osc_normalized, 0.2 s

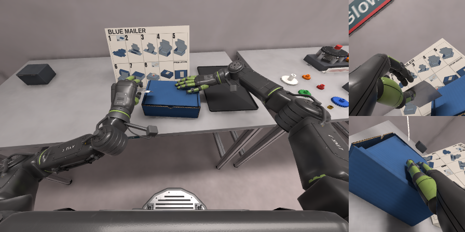R 589 -101 852, 3 37 -93, 5 93 37, 30, tips 56 104 74, 27 143 97, 4 154 102, -18 144 97, -40 122 85. L 464 132 1000, 83 -5 -55, -55 3 -83, 14, tips 15 -32 124, 24 -60 125, 6 -60 125, -10 -40 66, -21 -39 59. Base. Head 0 52. Camera 96 0 1312, 61 0 -79, 0 -100 0

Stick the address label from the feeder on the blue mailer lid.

[0.000, 0.000, 0.000, 0.000, 0.000, 0.000, 0.45, 0.000, 0.000, 0.000, 0.000, 0.000, 0.000, 0.000, 0.000, 0.000, 0.000, -0.003, 0.012, 0.000, 0.000, 0.000, 0.011, 0.065, 0.003, 0.000, 0.007, 0.000, 0.72, 0.000, 0.000, 0.000, 0.000, 0.000, 0.000, 0.000, 0.000, 0.000, 0.000, 0.000, 0.000, 0.000, 0.000, 0.000, 0.000, 0.000, 0.000, 0.000, 0.000]
